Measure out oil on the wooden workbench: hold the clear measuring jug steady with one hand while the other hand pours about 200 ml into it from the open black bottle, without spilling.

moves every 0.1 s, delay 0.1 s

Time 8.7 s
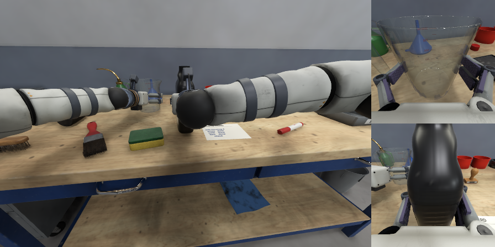C527 R498533357490521597599500510057e570510290 L455542398515524596599500485114e423521279

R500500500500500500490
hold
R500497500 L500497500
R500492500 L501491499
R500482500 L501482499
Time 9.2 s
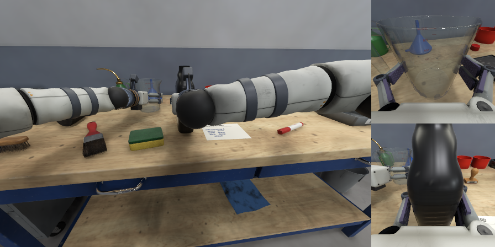C528 R500532358490521597600500510057e572509291 L457540399515524596599500485114e426520281

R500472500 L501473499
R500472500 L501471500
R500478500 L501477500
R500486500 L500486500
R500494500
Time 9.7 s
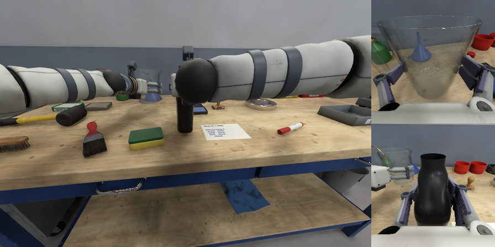C527 R498521357490521597599500510057e570505287 L455530398515525596599500485114e427514278

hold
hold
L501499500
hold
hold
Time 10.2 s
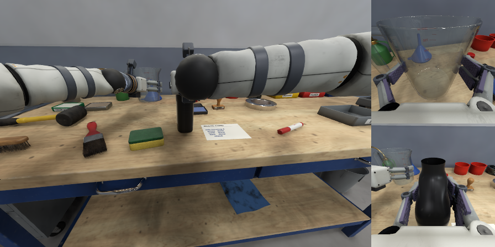C527 R498520357490521597599500510057e570504287 L455529398515524596599500485114e428513278

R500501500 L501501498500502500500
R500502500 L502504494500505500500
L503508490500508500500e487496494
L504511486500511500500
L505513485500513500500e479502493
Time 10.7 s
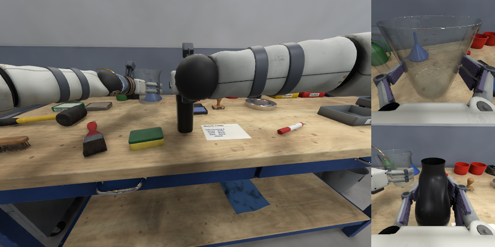C527 R498520357490521597599500510056e570504287 L456531395522524594597500477114e425513277

R500502500500500500522 L504511485500513500500
L502507490500508500500
L501503495500504500500
hold
hold
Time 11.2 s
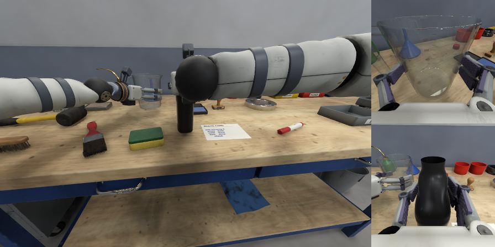C527 R498521357490521597599500510079e570505287 L458535390535524590593500463114e415517275

hold
R500501500
R500506499 L502505496500504500500
R500513499 L504510491500507500500
R499521499 L502513492500507500500
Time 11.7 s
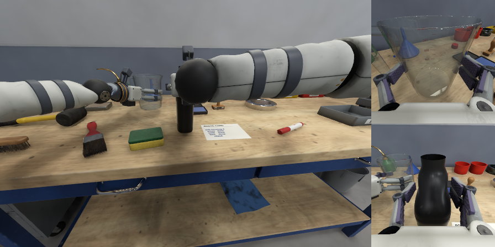C527 R498523357490521597599500510079e570506288 L458537389539525589591500459114e412521274

R500525500 L501513495
R500522499 L500512499
R500517500 L500509500
R500509499
hold
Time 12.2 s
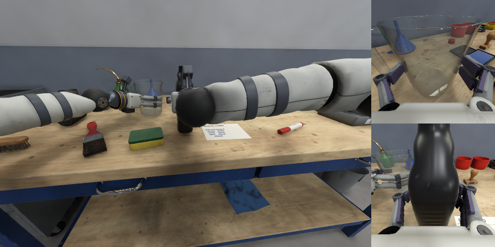C527 R498532357490521597599500510079e570509290 L459542388542524587590500456114e410525274

hold
R500500500499500500460
R500500501500500500460 L500501500500501500500
R500500500500500500460
R500500500500500500460
